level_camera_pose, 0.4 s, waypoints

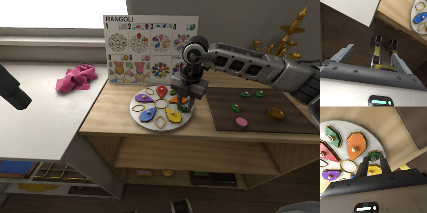R 94 347 340, 0 100 0, 83 0 -55, 32. L -258 121 120, 0 100 0, 98 0 17, 110. Base. Head -10 46. Camera 385, 0 72 69, 100 0 0
R523587335500600500583500445032 L436530280500600500598500517110 B500500500 E500500

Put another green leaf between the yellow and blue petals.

R530580335500600500583500444032 E501500
